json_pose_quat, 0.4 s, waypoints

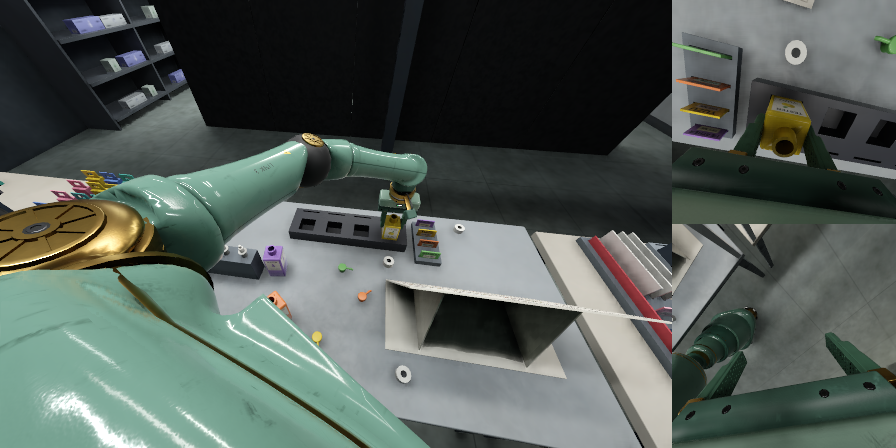R 200 -584 439, 0 0 -100, 0 -100 0, 110. L 590 212 91, -1 1 -100, -51 86 1, 50. Base. Head 39 49. Camera 106 49 635, 51 42 -75, 63 -77 0
{"right": {"position": [0.200, -0.584, 0.439], "rotation": [0.001, 1.000, 0.000, -0.002], "gripper": 0.110}, "left": {"position": [0.590, 0.212, 0.091], "rotation": [0.001, 0.267, -0.964, -0.004], "gripper": 0.050}, "base": [0.000, 0.000, 0.000], "head": [0.686, 0.851]}

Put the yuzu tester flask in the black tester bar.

{"right": {"position": [0.200, -0.583, 0.439]}, "left": {"position": [0.590, 0.212, 0.090], "rotation": [0.003, 0.267, -0.964, -0.008], "gripper": 0.078}, "head": [0.685, 0.850]}
